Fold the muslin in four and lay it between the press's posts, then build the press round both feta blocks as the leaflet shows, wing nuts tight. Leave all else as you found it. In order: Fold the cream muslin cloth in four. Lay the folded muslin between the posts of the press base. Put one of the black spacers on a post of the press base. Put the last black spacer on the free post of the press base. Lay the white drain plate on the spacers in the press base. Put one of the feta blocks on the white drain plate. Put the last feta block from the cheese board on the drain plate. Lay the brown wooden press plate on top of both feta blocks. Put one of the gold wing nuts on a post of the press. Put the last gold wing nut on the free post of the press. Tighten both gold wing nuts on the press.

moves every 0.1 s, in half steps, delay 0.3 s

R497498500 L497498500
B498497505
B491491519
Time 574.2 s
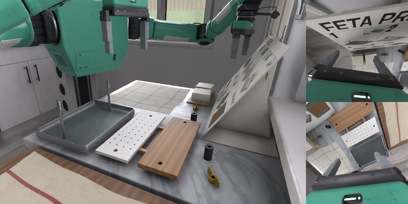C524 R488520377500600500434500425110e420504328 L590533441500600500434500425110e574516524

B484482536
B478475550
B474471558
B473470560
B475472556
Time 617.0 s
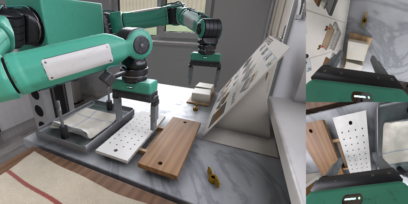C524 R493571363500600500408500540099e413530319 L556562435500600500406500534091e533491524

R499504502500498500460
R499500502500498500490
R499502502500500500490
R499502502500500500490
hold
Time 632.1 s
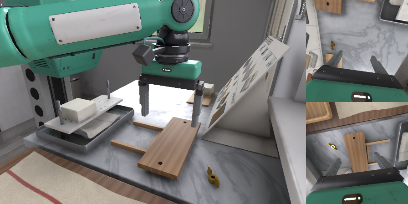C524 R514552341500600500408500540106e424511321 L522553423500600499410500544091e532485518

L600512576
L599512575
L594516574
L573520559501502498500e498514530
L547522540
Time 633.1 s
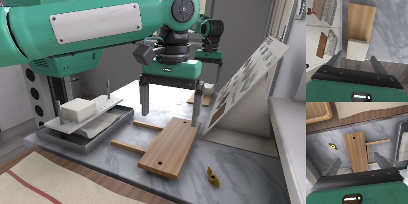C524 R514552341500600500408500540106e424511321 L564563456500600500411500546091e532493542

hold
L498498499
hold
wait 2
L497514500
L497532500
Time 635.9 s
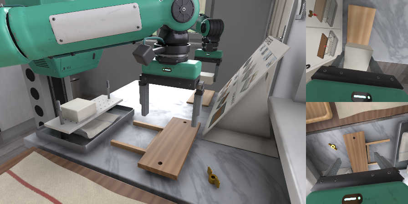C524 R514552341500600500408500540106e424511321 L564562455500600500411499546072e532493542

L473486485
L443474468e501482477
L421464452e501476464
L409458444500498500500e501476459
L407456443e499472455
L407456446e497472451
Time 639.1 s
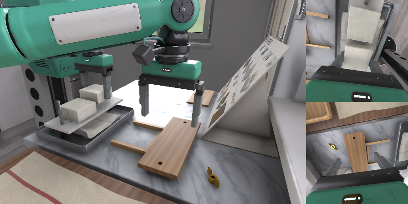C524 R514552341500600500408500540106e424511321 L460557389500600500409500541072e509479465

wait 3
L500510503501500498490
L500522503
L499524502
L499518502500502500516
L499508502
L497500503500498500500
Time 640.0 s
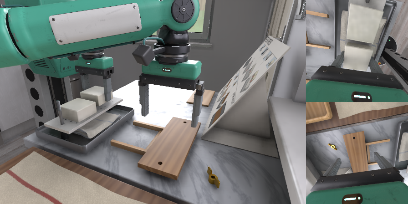C524 R514552341500600500408500540106e424511321 L460561389500600501409500541072e509481464

hold
hold
L500498503
hold
R500500506 L500494503
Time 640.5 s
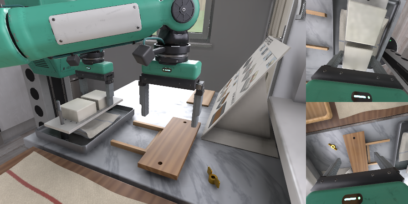C524 R514552341500600500408500540106e424511321 L460562389500600501409500541088e509482463

R506514515 L499466502
R512528529 L500436503e498468512
R519542542 L518414507e505458525
R521550549 L541410513500500500460e515462538
R516548540 L574442523500500500460e532482553
R510538522 L602478531500498500460e544504563
R504522511 L616502532500498500473e547516565
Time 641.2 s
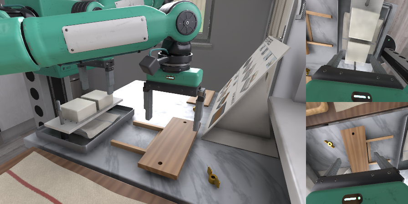C524 R517559348500600500408500540106e429515324 L463548389500600501409500541088e510474469

L619510527e540522558
R499496502 L617516525e536526551
L613526527e533530548
L613534527e529534543
L612540529498498499500e526536540
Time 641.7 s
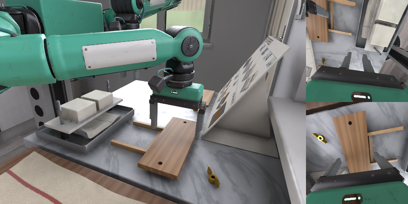C524 R519567352500600500408500540106e430517325 L493544397500600500408500540036e521477486

L612546529e523538535
L613546527e520542530
L612546529e516542521
L603544529e513540519
L576542522e508534509
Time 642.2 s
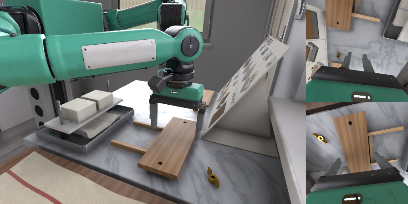C524 R519567352500600500408500540106e430517325 L524556404500600500408500539036e528487497

L547538516e504526501
L519522508e503520500
L505506504e500508500
hold
hold
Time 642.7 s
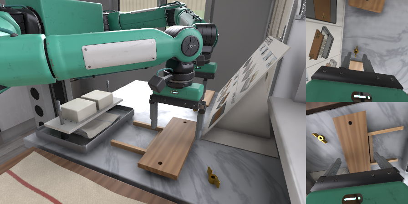C524 R519567352500600500408500540106e430517325 L546567410500600500408500539036e531494500

hold
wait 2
L497496500
hold
L499498502
hold
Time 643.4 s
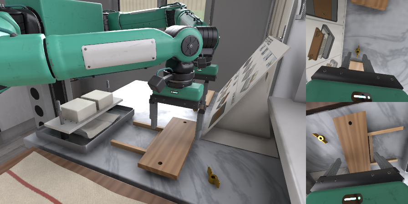C524 R519567352500600500408500540106e430517325 L546568410500600500408500539036e531494500

hold
R499516502
R500534500
R499536502
R500528503500502500460
R500514503498502499460
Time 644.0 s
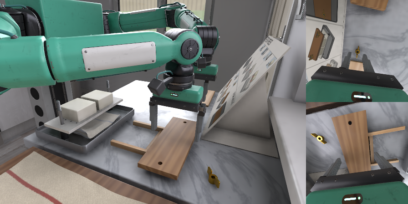C524 R520571352500600500408500540106e430519325 L546568410500600500408500539036e531494500

R497504503498498499460
R497500503500498500490
R499500502500500500490
R499500502500500500490
hold
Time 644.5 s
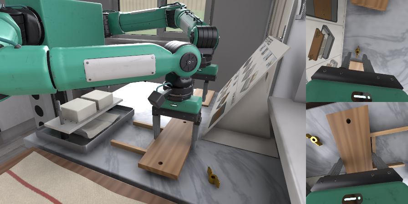C524 R520575352500600500408500540090e430521325 L546568410500600500408500539036e531494500

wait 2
R499478502
R497456500
R499438502
R500436503
R500458503
hold
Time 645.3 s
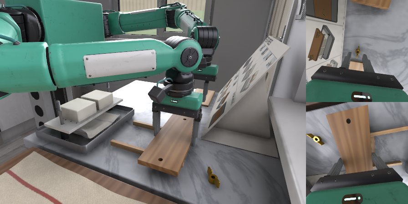C524 R519569352500600500408500540090e430518325 L546568410500600500408500539036e531494500

hold
R473488514
R446476527
R422466537
R409462543500502500500
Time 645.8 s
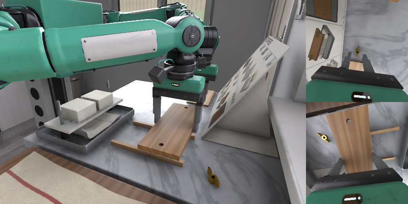C524 R519562352500600500408500540090e429516324 L546568410500600500408500539036e531494500

R400460547e444484476
R398458547e443478478
R396458543
R396462543
R397462544
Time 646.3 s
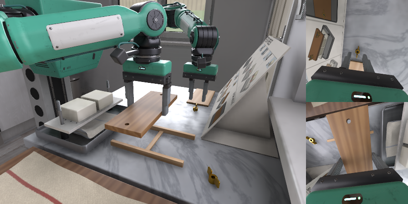C524 R496553362501600500409501541090e413512317 L546568410500600500408500539036e531494500

R400460544
R400462547500502503500
R406470544
R433494530
R465520517500500500500
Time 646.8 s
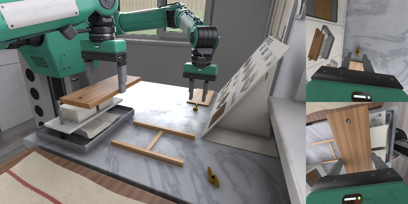C524 R468543374501600500409501541090e399508313 L546568410500600500408500539036e531494500

R485520508
hold
hold
hold
R500502503
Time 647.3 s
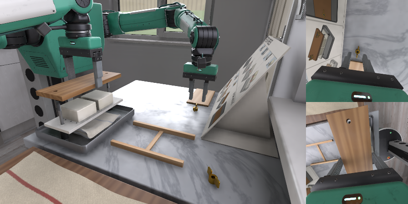C524 R455544379501600500409501542090e394509313 L546568410500600500408500539036e531494500

R502510504
R500510503
R500506503
R500508503
R500512503e500500500
hold
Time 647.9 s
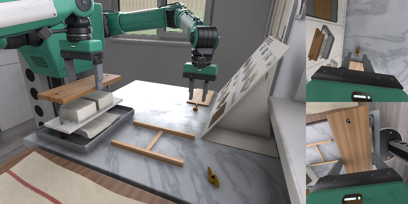C524 R456546379501600500409501542090e394510313 L546568410500600500408500539036e531494500

hold
hold
hold
R497514503
R497528503
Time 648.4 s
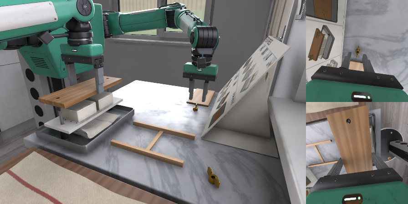C524 R456549379501600500409501542090e393510313 L546568410500600500408500539036e530494500

R497528500
R497520500
hold
R497500503
hold
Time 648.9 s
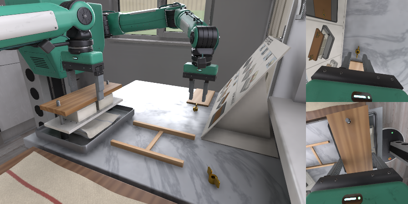C524 R456555379501600500409501542090e392512313 L546568410500600500408500539036e530494500

hold
R497498503500500500517
hold
hold
R500498503
hold
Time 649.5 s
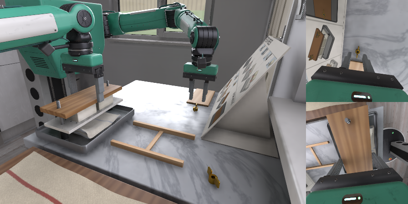C524 R455555379501600500409501542107e392512313 L546568410500600500408500539036e530494500

hold
hold
R500466503500498500500 L497520503
R508436496500496500460 L499540504
R542444472500488500460 L498546506
R575468448500480500460 L497538503500500500464
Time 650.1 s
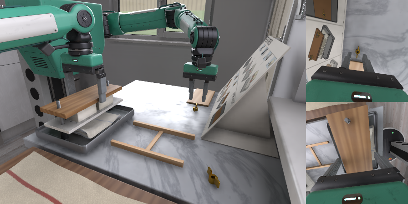C524 R455554379501600500409501542107e392511313 L546568410500600500408500539036e531495500

R595488434500478500460e537498505 L499520502
R602500429500478500477e548502509
R603506430497476500500e553504511 L499498504e499496502
R605512431497476500500e558506512
R602518432498478499500
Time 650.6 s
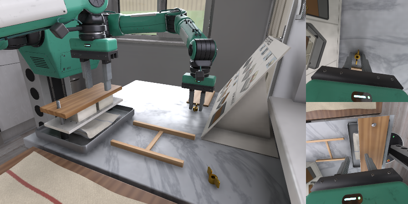C524 R473544367500600501404500528036e401509314 L546578410500600501408500539017e531500499

R598524433498478499500
R597530435498478499500
R597538438498478499500
R598538436497476497500
R598536436497476497500
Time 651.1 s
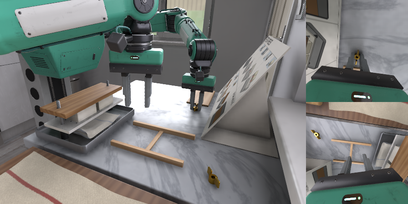C524 R501549347499600501400499506036e417511318 L545578410500600500408500539017e531499499

R597538435497478497500
R594542438497480497500
R571542453498484499500
R546540470498488499500
R520524485497494497500
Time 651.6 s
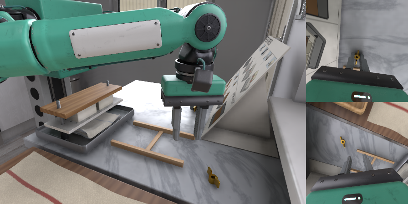C524 R528560329499600501401500485036e438514329 L546578410500600500408500539017e531499500

hold
hold
hold
R500500503
hold
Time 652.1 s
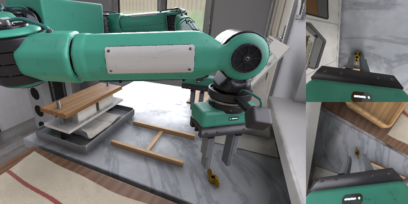C524 R537567323500600500403500478036e444515334 L545578410500600500408500539017e531499500

hold
hold
hold
L500476503
L500454503
L497440503
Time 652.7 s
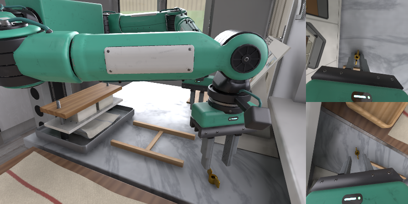C524 R537567323500600500403500478036e444515334 L545578410500600500408500539017e531499500

L496436505e497470503
L496458505e497476500
hold
hold
hold
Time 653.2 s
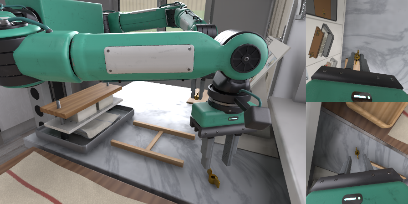C524 R537567323500600500403500478036e444515334 L545564411500600500408500539017e531492501

L464488499500484500500
L427478494500466500500
L402468489500454500500
L388462487499448502500e487462481
L381458486499444502500e482454475
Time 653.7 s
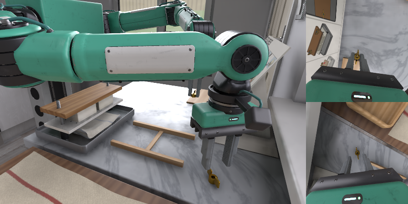C524 R538568323500600500403500478036e444515334 L538563410500600500404500527017e530490501

L378456489500444500500e479456469
L377456488502444501500e476458464
L378458486500444503500e469454459
L377458488499444502500
L376458492500444500500
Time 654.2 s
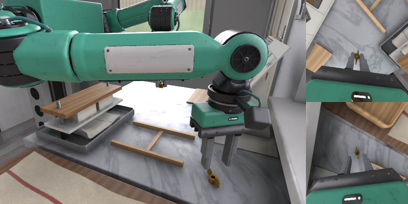C524 R537567323500600500403500478036e444515334 L505552406501600500403501475017e525477494

L379458492502444501500
L389466493500446503500e454454456
L417492496499460502500e464472465
L452518499500476500500e482498472
L480518499
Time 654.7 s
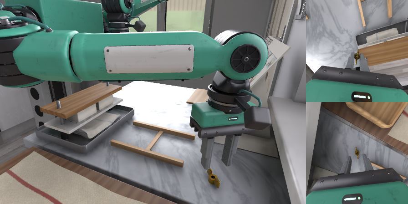C524 R537567323500600500403500478036e444515334 L472541402500600501429501430017e513463482

L496504502499498502500
hold
hold
L499504502
L499510502
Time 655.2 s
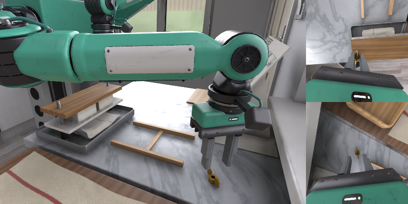C524 R538568323500600500403500478036e445515334 L466544402500600500437500422017e511462479

L499512502
L499508502
L499508502
L500508503
hold
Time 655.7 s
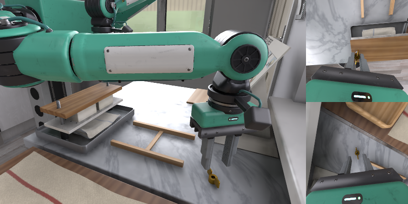C524 R537568323500600500403500478036e444515334 L466547401499600500437500422017e511463478

hold
L499498502
hold
L499500502
L497510503
L497518503500502500515
L499512504500500500514
L500502503
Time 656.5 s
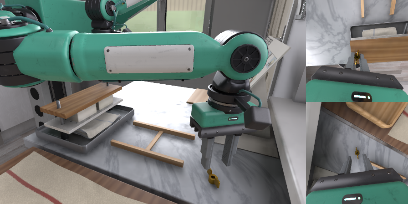C524 R537567323500600500403500478036e444515334 L466548401500600501437500422017e511464477

hold
hold
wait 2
R499520502 L505470507498490499500
R500542503 L514446512498474499500e497466526
R499544504 L531458519500450500500e500464534
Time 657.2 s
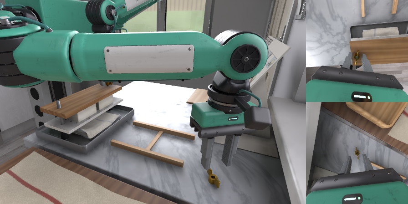C524 R537567323500600500403500478036e444515334 L466551401500600501437500422031e511465477

R499534504500502500464 L548482524500428500469e505474538
R499520502 L553494527500418500500e506478539
R499504502500498500500 L553498527500416500500e505478538
R497496503 L555500528500418500500e503478537
L553500527498420499500e503480534
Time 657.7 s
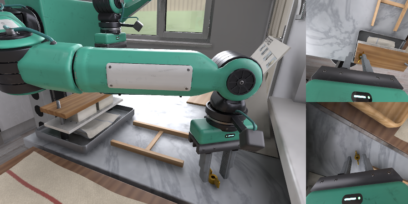C524 R538577323500600500402500479024e445520335 L474543405500600500477500403012e511456486

L543498523498434499500e501484527
L531498519500452500500e499488517
L518498510500474500500
hold
hold
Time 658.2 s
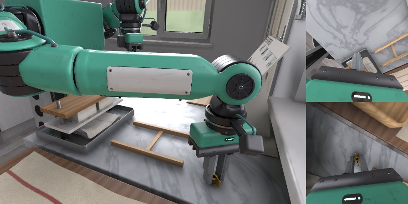C524 R538578323500600500403500478017e445520335 L488543412500600500546500411000e511450495

L497498503500500500500
R500494503
R499476504
R496456505
R497440503
R499436502
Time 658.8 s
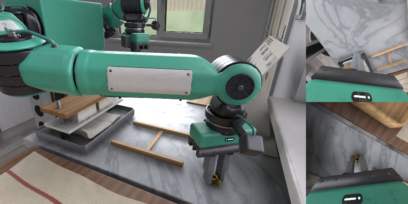C524 R538577323500600500403500478017e445519335 L489543412500600500553500415000e511450495

R499458502
hold
R499498502
hold
R493494505
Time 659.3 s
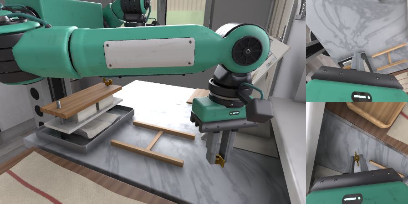C524 R537565324500600500403500478017e445514334 L489543412500600500553500415000e511450495

R470488514
R442482522500498500500
R419476531500496500500
R403470538500496500500
R393468543502496501500
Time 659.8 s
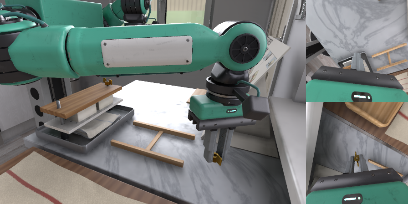C524 R533563325500600500403500477017e438514329 L490543412500600500552500415000e511450495

R392468542503496503500
R392468542502496501500
R393468541502494501500
R391468539
R390470541502496501500
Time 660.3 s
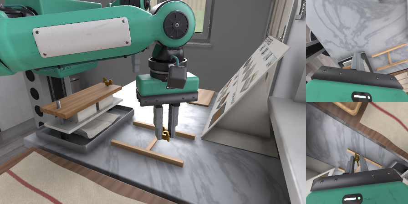C524 R506556335501600500404501474017e412513317 L489543412500600500553500415000e511450495

R393470543502494501500e419482487
R393468543
R393466543500496503500
R392466542500494503500
R393468541
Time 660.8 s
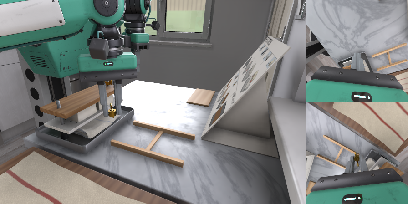C524 R476548345501600500405501469017e388509312 L489543412500600500553500415000e511451495

R401476537503496503500
R430502527
R463524516502498501500
R485520508
hold
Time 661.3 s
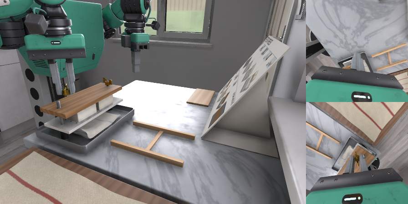C524 R449541355500600500406500465017e368507313 L489543412500600500553500415000e511451495

hold
hold
R496500502
R496504502
R497506500
